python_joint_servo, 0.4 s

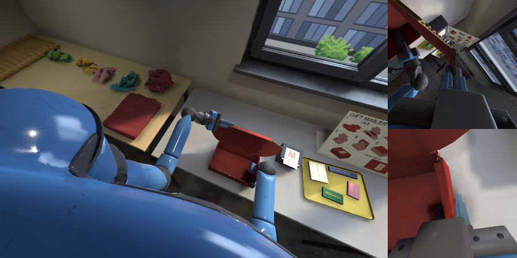R joints -6 -2 89 -2 -71 5, 475 -183 783, 28 0 -96, 1 -100 1, 13. L joints 3 7 96 69 -78 57, 552 41 1029, 34 -89 -30, 67 1 74, 6. Torso joints 750. Base. Camera 88 31 1662, 48 23 -84, 43 -90 0
right.servo_j([-0.098, -0.043, 1.561, -0.033, -1.238, 0.089])
right.gripper.move(0.013)
left.servo_j([0.060, 0.129, 1.668, 1.201, -1.363, 0.997])
left.gripper.move(0.006)
torso.move(0.750)
base.move(0.000, 0.000, 0.000)

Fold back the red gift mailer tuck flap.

right.servo_j([-0.098, -0.031, 1.521, -0.038, -1.218, 0.091])
right.gripper.move(0.000)
left.servo_j([0.060, 0.075, 1.629, 1.305, -1.253, 0.655])
left.gripper.move(0.000)
torso.move(0.749)
